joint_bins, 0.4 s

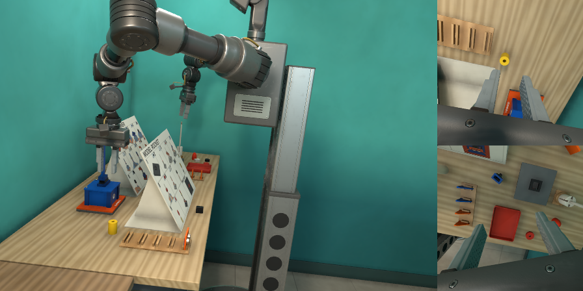R joints 123 80 -125 135 -80 -2 -62, 352 -455 289, 12 2 -99, 43 -90 3, 68. L joints 108 47 -129 117 -62 0 66, 453 344 229, 0 0 -100, 100 0 0, 28. Torso joints 851. Base. Camera 120 1257 546, 2 -97 -23, -99 -4 10

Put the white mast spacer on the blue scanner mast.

122 150 129 122 125 112 161 148 128 128 128 128 128 128 128 66 128 128 128 128
